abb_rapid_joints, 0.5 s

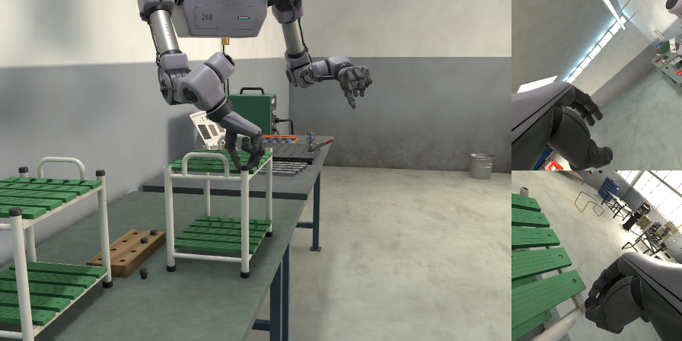R joints 26 -4 80 35 -99 -75, 532 -130 295, 1 2 -100, 10 99 2, 11, tips 15 33 124, 22 61 126, 5 58 125, -12 43 56, -28 41 51. L joints -36 26 137 9 -22 8, 394 281 431, 63 -11 -77, -74 24 -63, 43, tips 15 -18 124, 23 -76 126, 5 -75 126, -11 -40 66, -27 -38 60. Torso joints 758. Base. Camera 1706 -618 556, -89 39 -21, 40 91 0
T_ROB_R: MoveAbsJ [26.3,-4.3,80.2,34.5,-98.9,-74.8], vmax, fine, tool0;
T_ROB_R: g_MoveTo 11.0;
T_ROB_R: Set_thumb [14.7,33.2,123.8];
T_ROB_R: Set_index [21.7,60.9,125.7];
T_ROB_R: Set_middle [5.0,57.7,125.0];
T_ROB_R: Set_ring [-11.8,42.7,55.8];
T_ROB_R: Set_little [-27.8,40.6,51.0];
T_ROB_L: MoveAbsJ [-35.6,25.6,136.7,8.9,-21.9,8.2], vmax, fine, tool0;
T_ROB_L: g_MoveTo 42.8;
T_ROB_L: Set_thumb [14.8,-17.8,124.2];
T_ROB_L: Set_index [23.1,-75.9,125.6];
T_ROB_L: Set_middle [5.0,-75.4,125.6];
T_ROB_L: Set_ring [-11.3,-39.7,65.8];
T_ROB_L: Set_little [-27.0,-37.6,59.6];
Set_torso [757.7];
Set_base [0.0,0.0,0.0];

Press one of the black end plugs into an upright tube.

T_ROB_R: MoveAbsJ [26.0,-4.2,79.8,34.5,-98.5,-75.2], vmax, fine, tool0;
T_ROB_R: g_MoveTo 0.0;
T_ROB_R: Set_thumb [20.5,70.8,104.0];
T_ROB_R: Set_index [19.7,36.8,114.7];
T_ROB_R: Set_middle [5.0,38.7,114.0];
T_ROB_R: Set_ring [-11.6,41.9,56.5];
T_ROB_R: Set_little [-27.7,40.7,51.0];
T_ROB_L: MoveAbsJ [-35.7,25.7,136.8,8.8,-21.9,8.4], vmax, fine, tool0;
T_ROB_L: g_MoveTo 42.6;
T_ROB_L: Set_thumb [14.8,-17.6,124.2];
T_ROB_L: Set_index [23.4,-75.9,125.6];
T_ROB_L: Set_middle [5.0,-75.5,125.6];
T_ROB_L: Set_ring [-11.6,-40.4,65.2];
T_ROB_L: Set_little [-27.2,-37.6,59.0];
Set_base [-0.2,0.0,0.0];
